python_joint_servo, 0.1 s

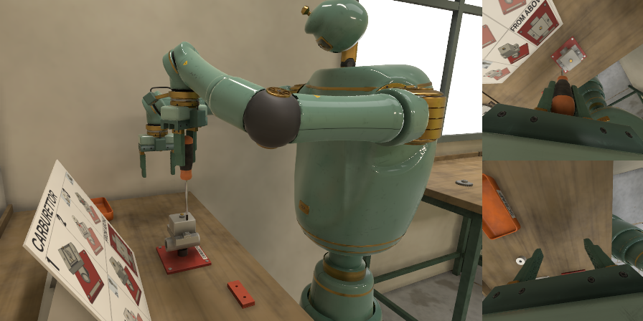R joints 88 43 -83 86 121 -112 -21, 533 -261 157, 1 0 -100, -98 -18 0, 80. L joints 94 14 -71 87 140 -139 -98, 477 39 269, 0 0 -100, -68 -73 0, 29. Torso joints 368. Base. Camera 549 777 444, -26 -94 -23, -97 26 3
right.servo_j([1.541, 0.756, -1.450, 1.509, 2.105, -1.948, -0.373])
right.gripper.move(0.080)
left.servo_j([1.641, 0.247, -1.247, 1.517, 2.450, -2.419, -1.709])
left.gripper.move(0.029)
torso.move(0.368)
base.move(0.000, 0.000, 0.000)

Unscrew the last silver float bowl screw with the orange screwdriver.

right.servo_j([1.543, 0.757, -1.450, 1.511, 2.107, -1.949, -0.372])
left.servo_j([1.598, 0.245, -1.224, 1.531, 2.423, -2.440, -2.137])
left.gripper.move(0.000)
